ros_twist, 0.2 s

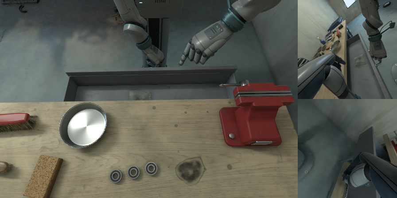R 324 0 792, 14 -21 -97, 16 97 -19, 0, tips 17 42 122, 18 53 120, 6 36 83, -8 30 73, -17 31 64. L 442 152 1001, 0 0 -100, -38 93 0, 65, tips 15 10 122, 16 -103 119, 6 -36 87, -9 -31 79, -18 -32 70. Camera 804 21 1438, -43 -5 -90, -3 100 -4

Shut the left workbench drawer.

right_twist: {linear: {x: 0.102, y: 0.001, z: -0.001}, angular: {x: 0.42, y: -0.31, z: -0.41}}
right_gripper: {position: 0.001}
right_thumb: {thumb_x: 0.023, thumb_y: 0.122, thumb_z: -0.073}
right_index: {index_x: 0.023, index_y: -0.122, index_z: -0.067}
right_middle: {middle_x: -0.001, middle_y: -0.003, middle_z: -0.007}
right_ring: {ring_x: 0.001, ring_y: 0.001, ring_z: -0.013}
right_little: {little_x: 0.000, little_y: 0.000, little_z: 0.000}
left_twist: {linear: {x: 0.000, y: 0.000, z: 0.000}, angular: {x: 0.00, y: 0.00, z: 0.00}}
left_gripper: {position: 0.065}
left_thumb: {thumb_x: 0.000, thumb_y: 0.000, thumb_z: 0.000}
left_index: {index_x: 0.000, index_y: 0.000, index_z: 0.000}
left_middle: {middle_x: 0.000, middle_y: 0.000, middle_z: 0.000}
left_ring: {ring_x: 0.000, ring_y: 0.000, ring_z: 0.000}
left_little: {little_x: 0.000, little_y: 0.000, little_z: 0.000}
